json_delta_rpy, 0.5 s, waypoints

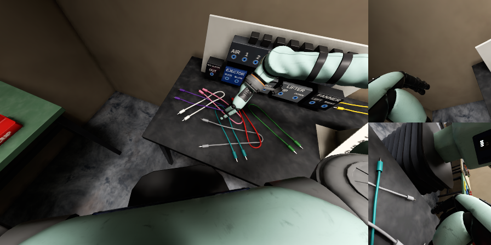R 360 -225 131, 24 25 -94, -71 70 1, 60, tips 13 -10 103, 13 88 104, 5 37 62. L 467 27 567, 0 0 -100, -100 0 0, 81, tips 13 10 103, 18 -89 104, 3 -90 105. Base. Head -8 56. Camera 110 -12 533, 47 -8 -88, -14 -99 1

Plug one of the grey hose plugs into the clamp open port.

{"right": {"position": {"x": 18.6, "y": 36.5, "z": -45.8}, "rotation": {"roll": 0.6, "pitch": -1.1, "yaw": 7.0}, "grip": 0.35, "thumb": {"thumb_x": 0.3, "thumb_y": 22.9, "thumb_z": -13.0}, "index": {"index_x": 0.0, "index_y": -22.0, "index_z": -13.1}, "middle": {"middle_x": 0.0, "middle_y": 0.3, "middle_z": 0.1}}, "left": {"position": {"x": 0.5, "y": 0.1, "z": -0.2}}}
